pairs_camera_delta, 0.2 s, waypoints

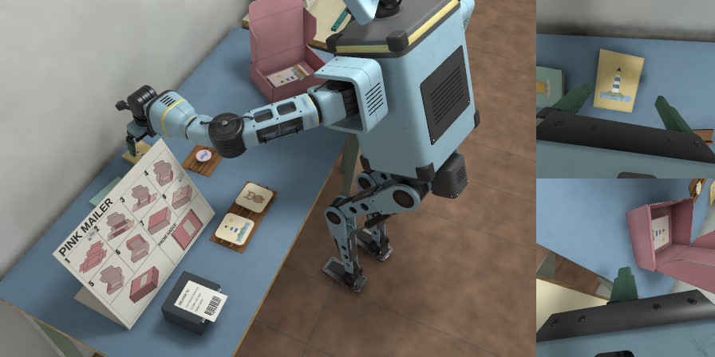R 298 -560 1917, -54 73 41, -69 -10 -72, 0. L -401 -121 1627, -16 53 83, 60 -62 51, 110. Base. Camera 2041, 0 -64 -77

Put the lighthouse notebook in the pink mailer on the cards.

R: position x=+0 y=+0 z=+0 grip=+1 | L: position x=-10 y=+19 z=+9 rotation rx=+0.0 ry=-1.3 rz=-0.8 | base forward=+0 left=+0 turn_left=+0.0
